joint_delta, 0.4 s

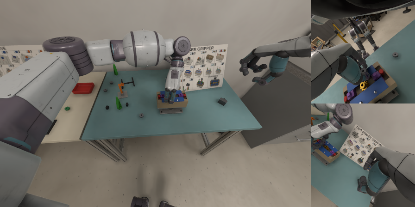R joints 123 77 -84 125 84 -67 25, 614 -297 300, 0 0 -100, 90 43 0, 13, tips 24 34 133, 26 82 135, 9 54 93. L joints 111 25 -92 91 122 -100 -108, 605 13 128, -3 1 -100, 100 8 -3, 14, tips 28 -40 153, 34 -75 154, 8 -74 154. Torso joints 459. Base. Head 11 51. Camera 202 14 561, 62 12 -77, 18 -98 0

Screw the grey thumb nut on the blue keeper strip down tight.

R500500500500500500500501t500500500i499501500m500500500 L500501501500501503505502t500501500i500499500m500499500 B500500500
